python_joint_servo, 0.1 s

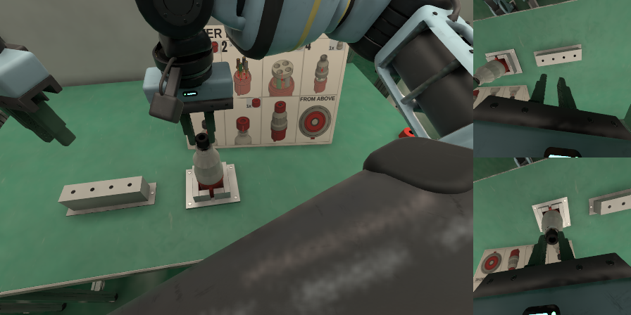R joints 125 30 -80 113 103 -100 105, 417 -94 191, 0 0 -100, 34 94 0, 23. L joints 131 28 -84 96 104 -101 28, 490 110 230, 0 0 -100, 67 74 0, 22. Torso joints 409. Camera 176 -35 456, 52 -28 -81, -48 -88 0
right.servo_j([2.179, 0.518, -1.403, 1.974, 1.790, -1.742, 1.833])
right.gripper.move(0.023)
left.servo_j([2.279, 0.490, -1.459, 1.677, 1.815, -1.767, 0.493])
left.gripper.move(0.022)
torso.move(0.409)

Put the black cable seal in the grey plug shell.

right.servo_j([2.175, 0.519, -1.406, 1.976, 1.785, -1.739, 1.834])
right.gripper.move(0.020)
